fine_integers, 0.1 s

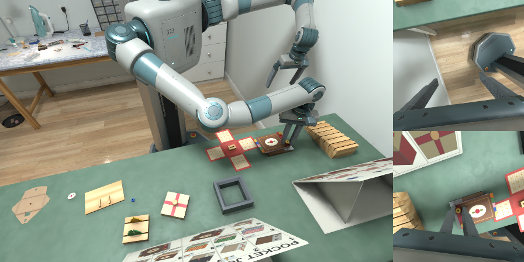R 653 104 46, -1 -1 -100, -84 -54 1, 21. L 446 375 112, -22 6 -97, -54 -84 8, 128. Base. Camera 804 -549 707, -52 46 -72, 70 71 -4
65266,10438,4623,27511,-15013,-27,2122,44640,37452,11208,29797,-8903,-3606,12800,0,0,0

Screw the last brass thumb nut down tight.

65309,10486,4635,30764,-6046,-157,2122,44644,37436,11217,29811,-8905,-3615,12800,3,2,-2
